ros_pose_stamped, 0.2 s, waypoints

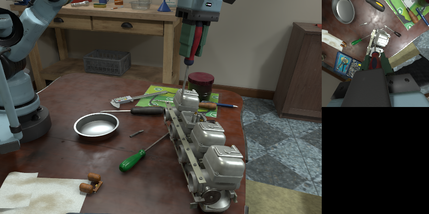R 393 -284 265, -12 1 -99, 98 14 -12, 31. Camera 26 -741 424, 47 74 -48, 85 -52 3
pose: {position: {x: 0.3935, y: -0.2842, z: 0.2650}, orientation: {x: -0.655, y: -0.753, z: 0.036, w: 0.050}}
gripper: {position: 0.0315}

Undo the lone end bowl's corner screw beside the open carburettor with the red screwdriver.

pose: {position: {x: 0.3934, y: -0.2842, z: 0.2690}, orientation: {x: -0.763, y: -0.644, z: 0.044, w: 0.045}}
gripper: {position: 0.0220}
